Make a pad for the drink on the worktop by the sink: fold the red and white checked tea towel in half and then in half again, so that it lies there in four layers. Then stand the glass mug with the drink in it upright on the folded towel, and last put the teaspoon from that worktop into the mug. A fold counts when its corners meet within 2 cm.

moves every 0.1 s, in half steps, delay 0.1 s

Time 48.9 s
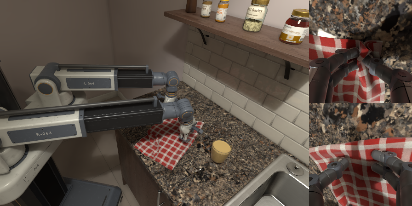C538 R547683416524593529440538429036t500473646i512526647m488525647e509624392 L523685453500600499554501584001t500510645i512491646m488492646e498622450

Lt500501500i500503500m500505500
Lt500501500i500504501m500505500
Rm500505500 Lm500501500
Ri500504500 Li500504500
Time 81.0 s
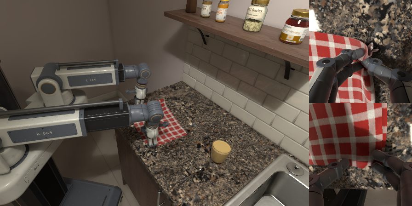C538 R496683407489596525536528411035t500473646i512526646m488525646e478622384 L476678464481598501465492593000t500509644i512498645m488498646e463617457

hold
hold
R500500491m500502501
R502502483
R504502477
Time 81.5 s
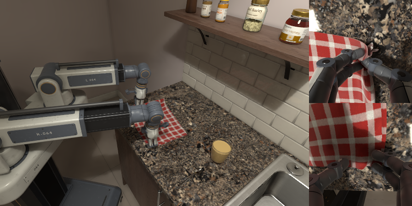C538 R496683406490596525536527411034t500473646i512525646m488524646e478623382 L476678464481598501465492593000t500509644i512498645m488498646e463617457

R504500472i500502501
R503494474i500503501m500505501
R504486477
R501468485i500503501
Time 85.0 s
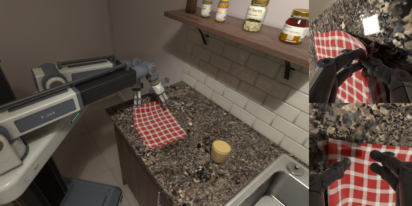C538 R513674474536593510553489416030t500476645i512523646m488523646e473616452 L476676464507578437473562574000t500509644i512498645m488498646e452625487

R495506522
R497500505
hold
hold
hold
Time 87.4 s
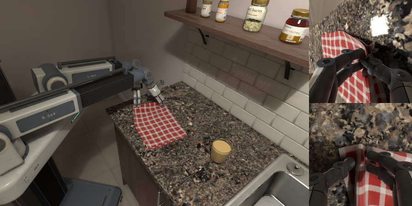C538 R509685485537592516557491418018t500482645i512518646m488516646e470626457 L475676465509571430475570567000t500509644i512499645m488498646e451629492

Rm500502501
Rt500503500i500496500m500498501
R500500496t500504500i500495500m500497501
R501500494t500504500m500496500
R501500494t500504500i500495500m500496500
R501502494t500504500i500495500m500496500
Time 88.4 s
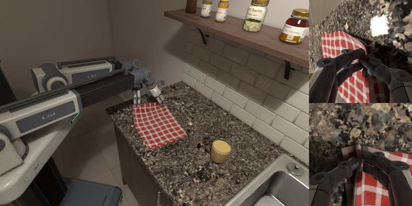C538 R510684483537592516557491418001t500490645i512508647m488508646e471626456 L475676465509571430475570567000t500509644i512499645m488498646e451629492

Rt500505500i500494500m500497501
Rt500506500i500494500m500497501
Rt500501499i500493499m500496501
Rm500495500
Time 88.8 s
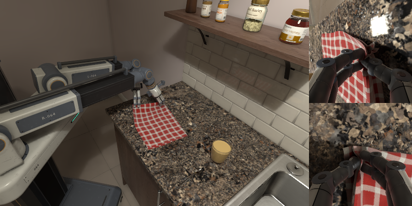C538 R510684483537592516557491418000t500490647i512506649m488506647e471626455 L475676465509571430475570567000t500509644i512499645m488498646e451629492

Rt500511495i500490495m500495497
Rt500525487i500482490m500486492
R498504499t500535479i500474484m500478487
R498494499t500536476i500472482m500475486 L498494499
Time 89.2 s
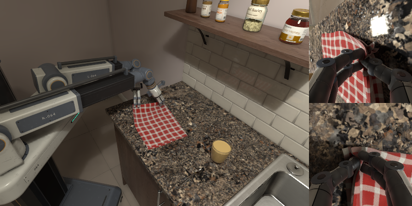C538 R511684483537592516557491418000t500491646i512504648m488505646e471626455 L475676465509571430475570567000t500509644i512499645m488498646e451629492

R500484500 L498490499
R500476500t500533478i500474484m500477487 L497488496
R501474498t500528484i500478488m500481491 L497486496
R502472496502500501500t500522488i500483491m500485493 L497484496504500502500
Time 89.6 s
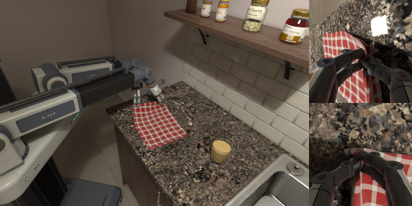C538 R511681483536592516557491418000t500492646i512503647m488506646e471623455 L475675465509571430475570567000t500509644i512499645m488498646e450627491

R502470496t500519491i500486493m500488495 L500482496509498505500
R504462493503498504500 L501474494518494510500
R507454490506498506500 L502464492526490514500
R509450487506498506500 L504458489530490516500
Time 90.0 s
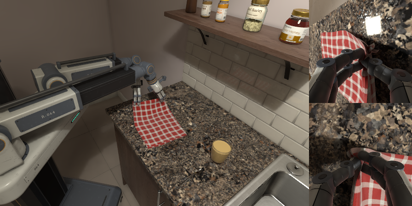C538 R512673482534592518558495419000t500492646i512504648m488506646e473616453 L476670464507579440467559574000t500509644i512498645m488498646e451619486

R508450486505498507500 L504458489530492516500
R510450482506502506500 L506458489527496510500
R514448478506508506500 L507456490523502504500
R518440471508514507500 L508448489520512497500
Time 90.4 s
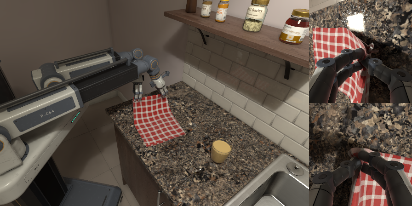C538 R514663479530593521557501418000t500492646i512504648m488506646e478607449 L477661463502590457461540583000t500509644i512498645m488498646e454608476

R523434462510520507500 L510442490518520492500
R528428454511524508500 L513438489520524488500
R530428450512526507500 L517436489520526488500
R529432447511528506500 L521436486518528487500
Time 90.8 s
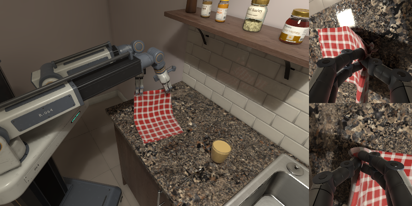C538 R520649470529593524542511410000t500492646i512504648m488506646e483595440 L481648461502596471479529593000t500509644i512499645m488498646e457595469

R530438446511530506500 L523438487516530488500
R528442445511530508500 L523440487516532488500
R529442443512530507500 L526442487516532488500
R528442440511530506500 L528444486516532488500
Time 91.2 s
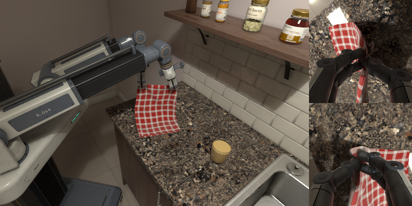C538 R527636458529592525520520404000t500492646i512504648m488506646e489584429 L486636459506598482503518598000t500509644i512499645m488498646e460584462

R526446439511532506500 L530446487515532490500
R527448437513532505500 L533448486514532492500
R526448439513530505500 L536448483514532492500
R525450438511530504500 L539450483514532492500
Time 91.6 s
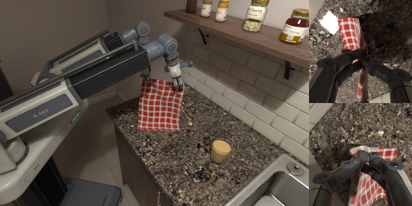C538 R533625445531591527496529404000t500492646i512504648m488506646e493575417 L494625457509599491528506596000t500508644i512499645m488498646e466574457

R523454437511532504500 L539454483511532492500
R522456439511532504500 L542458482511534492500
R522458439511532504500 L543460480513534493500
R520462438511532504500 L545460481513534493500
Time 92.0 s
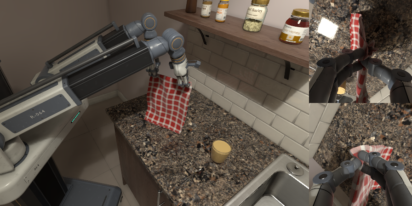C538 R539616432535590526473537411000t500492646i512504648m488506646e496568406 L504616453512599497551496586000t500508644i512499645m488498646e474566451

R520462438511532504500 L545462479513534493500
R519464440511532504500 L546464477515532494500
R516466441511530504500 L548466478515532494500
R515470442511530504500 L549470477515532494500
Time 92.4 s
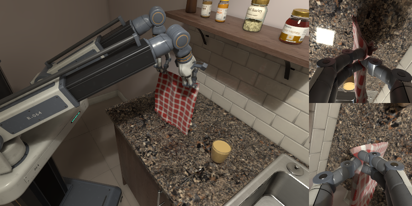C538 R543609419538589526452543424000t500492646i512504648m488506646e498562396 L515609449516599504570486570000t500508644i512499645m488498646e482560445

R515474447510530503500 L547472476514530496500
R512478457508524502500 L538478480511526497500
R507482467506518501500 L528484486509520496500
R502488480 L514490492
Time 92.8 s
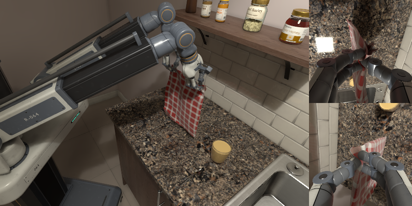C538 R547604410541588524438546437000t500492646i512504648m488506646e499559388 L524604445520598509582479553000t500508644i512499645m488498646e489556439

R500494491501504498500
hold
R497498501500500500500t500520490i500484492m500486494
Rt500523487i500481490m500484492
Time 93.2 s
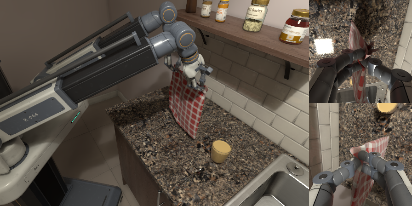C538 R547604409542588524437547438000t500493646i512504648m488506647e499559388 L525604444520598509582478552000t500508644i512499645m488498646e490556438

Rt500525485i500479489m500482491
Rt500528483i500477487m500480489
Rt500531480i500474485m500477487
Rt500533477i500472483m500475485
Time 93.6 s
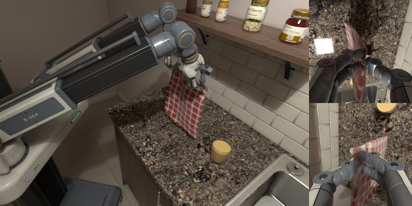C538 R547604409541588524437547438000t500493646i512504647m488505646e499559388 L525604444520598509582478552000t500508644i512499645m488498646e490556438

Rt500534476
hold
hold
hold
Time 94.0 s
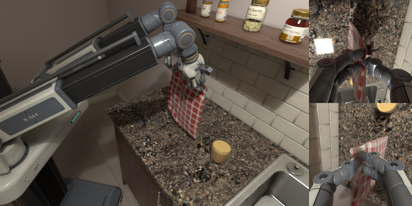C538 R547604409541588524437547438000t500493646i512503647m488505646e499559388 L525604444520598509582478552000t500508644i512499645m488498646e490556438

hold
hold
hold
hold
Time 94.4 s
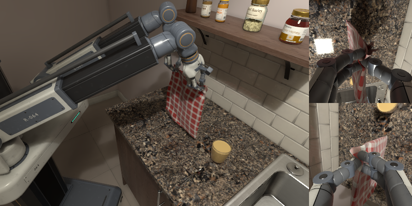C538 R547604409541588524437547438000t500493646i512503647m488505646e499559388 L525604444520598509582478552000t500508644i512499645m488498646e490556438

hold
hold
hold
hold
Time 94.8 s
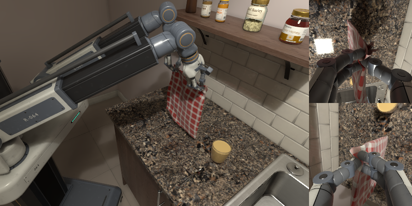C538 R547604409541588524437547438000t500493646i512503647m488505646e499559388 L525604444520598509582478552000t500508644i512499645m488498646e490556438

hold
hold
hold
hold
hold
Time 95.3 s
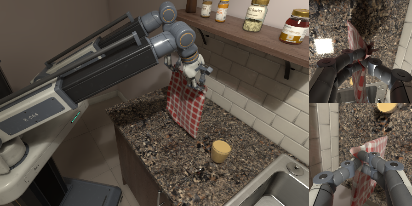C538 R547604409541588524437547438000t500493646i512503647m488505646e499559388 L525604444520598509582478552000t500508644i512499645m488498646e490556438

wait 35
R494510494498500504500 L492510498
R490524493493500508500 L489526496502500501500
R487536491492500511500 L484538491504500502500
R483544486491500513500 L479544489504500502500
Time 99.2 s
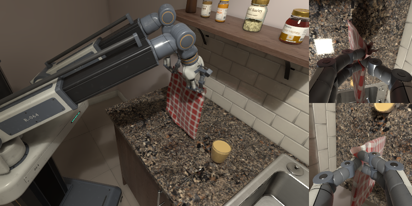C538 R546608409538590521436542436000t500493646i512503647m488505646e500562389 L523608444520598510582478552000t500508644i512499645m488498646e488560437

R472548480490500518500 L468548483503500504500
R463548475489500519500 L461550476500500504500
R459548471489500519500 L454550472499500506500
R454552468490500518500 L450552470499500506500
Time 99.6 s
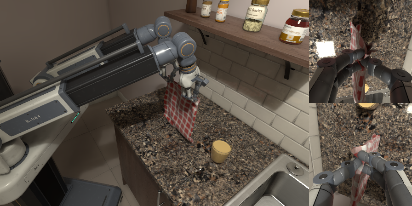C538 R540619404527595515431530434000t500493646i512503647m488505646e500569388 L517619439517598510583480552000t500508644i512499645m488498646e482570433

R450556466491500516500 L448556470498500508500
R447560464492502514500 L446560466495500509500
R445564463493502512500 L444564465495500509500
R445566463494500511500 L444566465496500511500
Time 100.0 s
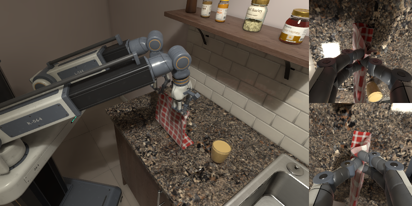C538 R529632397516598509428518433000t500493646i512503647m488505646e495579384 L506632432512599508584486552000t500508644i512499645m488498646e474581428

R445566463494500511500 L444566465498500512500
R445566463494500511500 L444566465498498512500
R445566463495500509500 L446564466497500514500
R447562464494500506500 L447562467497500514500
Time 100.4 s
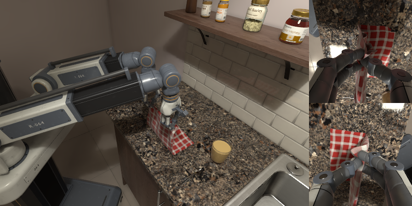C538 R517646390509599505427510432000t500493646i512503647m488505646e487591380 L495646425503600507585494553000t500508644i512499645m488498646e468593424

R447560467495500504500 L448562465499500515500
R453562470498500504500 L453562470500500513500
R470562479500500500500 L471562482501500507500
R494560494502500496500 L493560496503500499500
